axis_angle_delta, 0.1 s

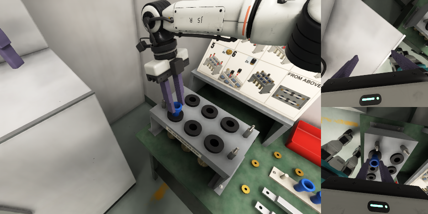R 474 -31 227, -22 -24 -95, 74 -67 0, 37. L 399 389 427, 0 0 -100, 0 -100 0, 128. Base. Head 3 49. Camera 148 4 593, 65 4 -76, 5 -100 0

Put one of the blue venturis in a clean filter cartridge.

right position: 0.0 0.0 -2.4; rotation: 0.05 -1.00 0.00 0.5; gripper: 5.2
left position: 0.0 0.0 0.0
base: 0.0 0.0 0.0
head: 0.2 0.0
